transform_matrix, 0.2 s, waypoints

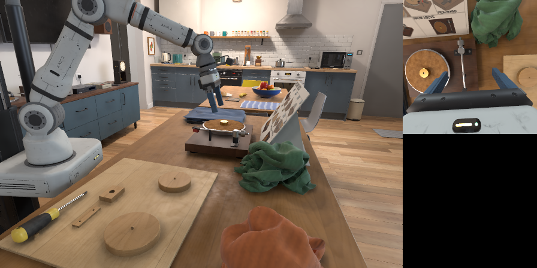R 669 115 201, 29 -6 -96, -21 -98 0, 105. Base. Camera 649 -790 401, -4 94 -33, 100 5 2
matrix: 0.935 -0.205 0.290 0.669 -0.197 -0.979 -0.058 0.115 0.296 -0.003 -0.955 0.201; gripper: 0.105
base: 0.000 0.000 0.000

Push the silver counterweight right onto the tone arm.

matrix: 0.951 -0.206 0.231 0.650 -0.200 -0.979 -0.051 0.098 0.237 0.003 -0.971 0.208; gripper: 0.109
